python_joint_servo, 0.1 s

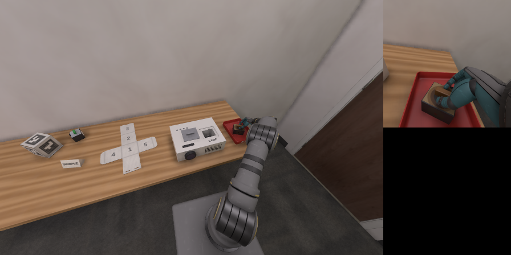R joints 41 58 -13 66 73 51 -55, 548 -334 65, 24 48 -84, 90 -45 1, 13, tips 13 21 105, 13 57 105, 5 37 59. Torso joints 571. Base. Camera 18 139 695, 68 -16 -72, -23 -97 0
arm.servo_j([0.707, 1.009, -0.234, 1.150, 1.271, 0.883, -0.952])
arm.gripper.move(0.013)
arm.move_thumb(0.013, 0.021, 0.105)
arm.move_index(0.013, 0.057, 0.105)
arm.move_middle(0.005, 0.037, 0.059)
torso.move(0.571)
base.move(0.000, 0.000, 0.000)

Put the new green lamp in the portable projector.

arm.servo_j([0.694, 0.948, -0.255, 1.158, 1.236, 0.913, -0.893])
arm.move_index(0.012, 0.057, 0.105)
arm.move_middle(0.005, 0.037, 0.061)
